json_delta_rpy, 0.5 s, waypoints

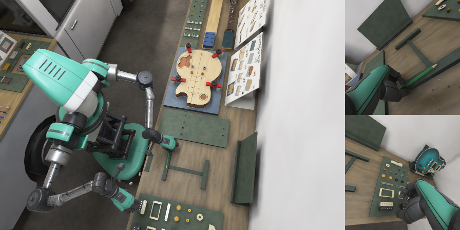R 453 -416 207, 0 1 -100, 91 -42 -1, 28, tips 15 25 124, 21 68 125, 4 69 125, -12 69 122, -27 71 109. L 546 -86 5, 0 0 -100, -100 -4 0, 0, tips 20 -37 126, 21 -48 121, 5 -40 64, -13 -73 122, -24 -72 109. Base. Camera 744 -434 1303, -16 40 -90, 97 22 -8

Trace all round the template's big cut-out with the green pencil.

{"right": {"position": {"x": -0.2, "y": -0.2, "z": 0.0}, "thumb": {"thumb_x": 0.0, "thumb_y": -0.1, "thumb_z": 0.8}, "index": {"index_x": -0.7, "index_y": 0.2, "index_z": 0.0}, "middle": {"middle_x": 0.2, "middle_y": 0.1, "middle_z": -0.2}, "ring": {"ring_x": 0.0, "ring_y": 0.6, "ring_z": 0.0}, "little": {"little_x": -0.5, "little_y": 0.6, "little_z": 0.0}}, "left": {"position": {"x": 1.6, "y": -5.5, "z": 29.0}, "rotation": {"roll": -0.9, "pitch": -0.4, "yaw": 4.0}, "thumb": {"thumb_x": 0.2, "thumb_y": -1.5, "thumb_z": -1.4}, "index": {"index_x": -0.5, "index_y": 2.9, "index_z": -1.3}, "middle": {"middle_x": 0.0, "middle_y": -0.3, "middle_z": -0.4}, "ring": {"ring_x": 0.0, "ring_y": 0.0, "ring_z": -0.5}, "little": {"little_x": -2.1, "little_y": -10.0, "little_z": 1.0}}, "base": {"forward": 0.0, "left": 0.1, "turn_left": 0.0}}
